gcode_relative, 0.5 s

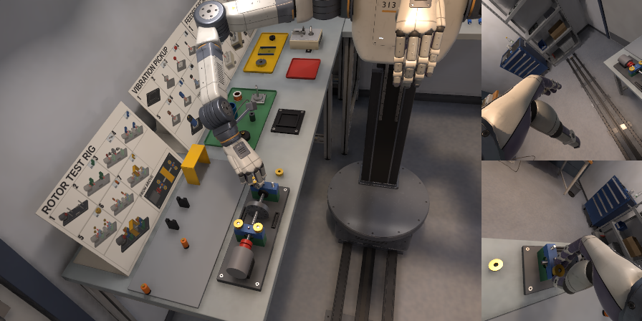R 537 -348 96, 0 0 -100, 58 81 0, 19, tips 14 27 125, 24 61 126, 7 62 126, -10 40 66, -21 39 60. L 508 -7 487, 0 0 -100, -100 0 0, 96, tips 15 12 123, 21 -106 124, 4 -106 125, -13 -107 122, -28 -104 102. Base. Camera 1190 -36 948, -61 -32 -73, -30 94 -16

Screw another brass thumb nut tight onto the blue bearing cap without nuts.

T1 G91 G1 X-0.2 Y-0.5 Z-0.2 A-0.1 B0.2 C-25.5 S0.2
T1 M100 (thumb) 4.4 35.2 -15.8
T1 M100 (index) -3.0 -15.4 -7.0
T1 M100 (middle) -1.2 -15.2 -8.6
T1 M100 (ring) 0.0 0.0 -5.2
T1 M100 (little) 1.1 1.4 -5.0
